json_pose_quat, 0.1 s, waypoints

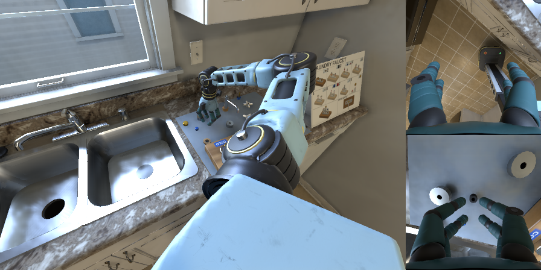R 327 -600 54, 0 0 -100, -98 22 0, 22, tips 19 -20 130, 19 18 129, -19 17 130, -19 -18 129. L 350 320 330, 0 0 -100, 0 -100 0, 112, tips 19 66 131, 19 -66 131, -19 -66 131, -19 66 131. Base. Head -63 47. Camera 88 -72 567, 31 -61 -73, -89 -45 0
{"right": {"position": [0.327, -0.600, 0.054], "rotation": [0.003, 0.625, -0.781, 0.001], "gripper": 0.022, "thumb": [0.019, -0.020, 0.130], "index": [0.019, 0.018, 0.129], "middle": [-0.019, 0.017, 0.130], "ring": [-0.019, -0.018, 0.129]}, "left": {"position": [0.350, 0.320, 0.330], "rotation": [0.000, -1.000, 0.000, 0.001], "gripper": 0.112, "thumb": [0.019, 0.066, 0.131], "index": [0.019, -0.066, 0.131], "middle": [-0.019, -0.066, 0.131], "ring": [-0.019, 0.066, 0.131]}, "base": [0.000, 0.000, 0.000], "head": [-1.099, 0.821]}

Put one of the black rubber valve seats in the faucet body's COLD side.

{"right": {"position": [0.329, -0.592, 0.044], "rotation": [0.001, 0.625, -0.781, -0.001], "gripper": 0.027, "thumb": [0.019, -0.021, 0.131], "index": [0.019, 0.022, 0.131], "middle": [-0.019, 0.022, 0.131], "ring": [-0.019, -0.021, 0.130]}, "left": {"position": [0.350, 0.320, 0.329]}, "base": [0.000, 0.001, 0.000], "head": [-1.087, 0.820]}
